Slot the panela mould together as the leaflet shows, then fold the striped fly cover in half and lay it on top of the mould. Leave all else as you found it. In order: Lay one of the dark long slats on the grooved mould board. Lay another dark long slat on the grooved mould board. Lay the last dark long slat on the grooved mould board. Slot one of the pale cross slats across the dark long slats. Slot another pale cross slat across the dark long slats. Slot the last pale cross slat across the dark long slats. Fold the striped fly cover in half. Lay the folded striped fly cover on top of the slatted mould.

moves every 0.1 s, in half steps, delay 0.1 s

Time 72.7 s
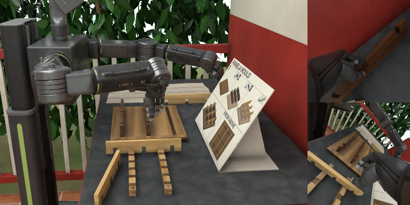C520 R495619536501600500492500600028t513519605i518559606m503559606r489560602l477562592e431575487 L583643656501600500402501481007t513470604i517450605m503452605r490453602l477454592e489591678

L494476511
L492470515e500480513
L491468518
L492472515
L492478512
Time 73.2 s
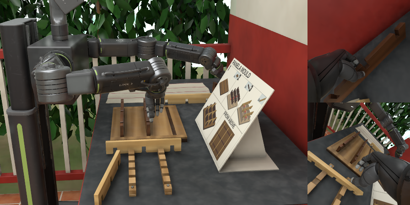C520 R495619536501600500492500600028t513519605i518559606m503559606r489560602l477562592e431575487 L583639658501600500402501481007t513470604i517450605m503452605r490454602l477454592e488588681

hold
Lt499485494i500511496m501505498
hold
hold
L491482509497506497500
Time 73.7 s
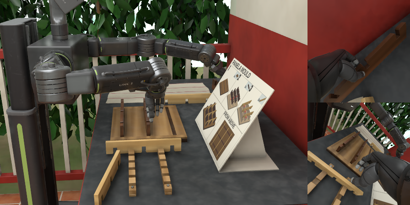C520 R495619536501600500492500600028t513519605i518559606m503559606r489560602l477562592e431575487 L582637659501600500402501481007t513471604i517450605m503452605r490454602l477454592e488587682

L483464517496510495500
L468442526492516493500
L451426532489520490500
L428428529490522492500e449468614
L408442521493522494500
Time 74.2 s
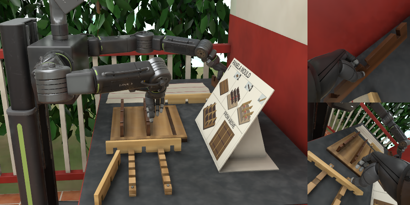C520 R495619536501600500492500600028t513519605i518559606m503559606r489560602l477562592e431575487 L578629663505600496401504489007t513471604i517450605m504452605r490454602l477454592e483583698

L393460512497518497500
L386476502497514499500
L384484497498510501500
L384488492499510503500e443490566
L385490489499508503500
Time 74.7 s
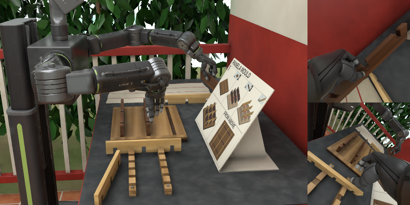C520 R495619536500600500492500600028t513519605i518559606m503559606r489560602l477562592e431575487 L558622664507600494400507499007t513471604i517450605m504452605r490454602l477454592e471580716

L386492487499508503500
L387494480499508503500
L388498473499508503500
L396500456501508502500
L406502440501508502500t498485494i500510496m500504498e494492505
